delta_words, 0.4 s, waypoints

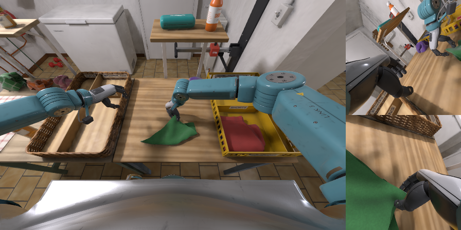R 12 549 335, 24 93 -29, -59 38 71, 32, tips 15 23 124, 21 70 126, 4 70 125. L -243 419 347, 20 94 28, -54 35 -77, 41, tips 15 -19 124, 21 -75 125, 4 -75 125. Base. Head 0 57. Camera 582, 0 84 54, 100 0 0

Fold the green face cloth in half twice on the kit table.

R close 16t501508499i500493499m500495500 L tipaway 0 close 1t500500500i500501500m500500500 B500499500
